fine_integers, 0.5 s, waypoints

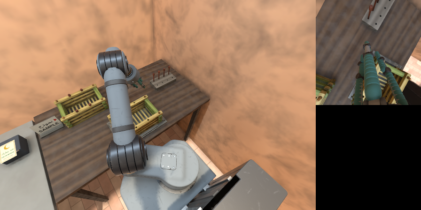R 629 -192 153, 18 -43 -89, -31 -88 36, 45. Base. Camera -1 125 860, 48 -35 -80, -59 -80 0
62887,-19168,15341,26814,-3743,3377,4515,0,0,0

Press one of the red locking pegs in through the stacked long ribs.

68072,-28304,15563,22064,-10033,4981,4513,1,12,0
